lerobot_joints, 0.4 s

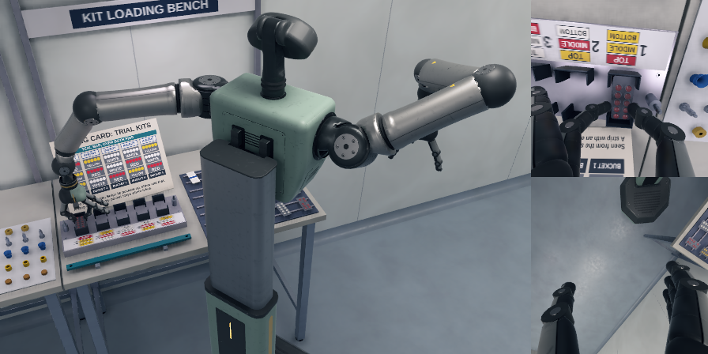R joints -28 128 32 129 -67 25 64, 411 -313 399, 0 0 -100, 0 100 0, 126, tips 0 -75 145, 23 74 147, 0 74 147, -23 74 147. L joints 87 135 -144 70 -36 19 0, -172 698 71, 2 -2 -100, -83 56 -2, 23, tips 0 21 145, 23 -100 132, 0 -20 146, -23 -101 131. Torso joints 943. Base. Camera -956 -644 1312, 67 44 -60, 56 -83 1
{"right_j1.pos": -27.5, "right_j2.pos": 128.5, "right_j3.pos": 32.2, "right_j4.pos": 128.7, "right_j5.pos": -66.5, "right_j6.pos": 24.7, "right_j7.pos": 63.7, "right_grip.pos": 100, "right_thumb_x.pos": 0.0, "right_thumb_y.pos": -75.3, "right_thumb_z.pos": 145.1, "right_index_x.pos": 23.0, "right_index_y.pos": 73.6, "right_index_z.pos": 146.7, "right_middle_x.pos": 0.0, "right_middle_y.pos": 73.6, "right_middle_z.pos": 146.7, "right_ring_x.pos": -23.0, "right_ring_y.pos": 73.6, "right_ring_z.pos": 146.7, "left_j1.pos": 87.3, "left_j2.pos": 134.8, "left_j3.pos": -144.3, "left_j4.pos": 70.3, "left_j5.pos": -36.0, "left_j6.pos": 19.4, "left_j7.pos": -0.2, "left_grip.pos": 18, "left_thumb_x.pos": 0.0, "left_thumb_y.pos": 20.7, "left_thumb_z.pos": 144.6, "left_index_x.pos": 23.0, "left_index_y.pos": -99.8, "left_index_z.pos": 131.7, "left_middle_x.pos": 0.0, "left_middle_y.pos": -19.5, "left_middle_z.pos": 146.2, "left_ring_x.pos": -23.0, "left_ring_y.pos": -101.1, "left_ring_z.pos": 130.6, "t1.pos": 943.2, "forward.pos": 0.0, "left.pos": 0.0, "turn_left.pos": 0.0}

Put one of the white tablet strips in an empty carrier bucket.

{"right_j1.pos": -27.8, "right_j2.pos": 128.5, "right_j3.pos": 32.2, "right_j4.pos": 128.7, "right_j5.pos": -66.4, "right_j6.pos": 24.5, "right_j7.pos": 63.8, "right_grip.pos": 100, "right_thumb_x.pos": 0.0, "right_thumb_y.pos": -75.3, "right_thumb_z.pos": 145.1, "right_index_x.pos": 23.0, "right_index_y.pos": 73.6, "right_index_z.pos": 146.8, "right_middle_x.pos": 0.0, "right_middle_y.pos": 73.6, "right_middle_z.pos": 146.8, "right_ring_x.pos": -23.0, "right_ring_y.pos": 73.6, "right_ring_z.pos": 146.8, "left_j1.pos": 79.4, "left_j2.pos": 138.8, "left_j3.pos": -135.5, "left_j4.pos": 87.8, "left_j5.pos": -37.9, "left_j6.pos": 11.0, "left_j7.pos": 6.3, "left_grip.pos": 21, "left_thumb_x.pos": 0.0, "left_thumb_y.pos": 22.7, "left_thumb_z.pos": 144.6, "left_index_x.pos": 23.0, "left_index_y.pos": -102.1, "left_index_z.pos": 129.5, "left_middle_x.pos": 0.0, "left_middle_y.pos": -21.5, "left_middle_z.pos": 146.2, "left_ring_x.pos": -23.0, "left_ring_y.pos": -102.5, "left_ring_z.pos": 128.9, "t1.pos": 944.8, "forward.pos": 0.2, "left.pos": 0.0, "turn_left.pos": 0.0}
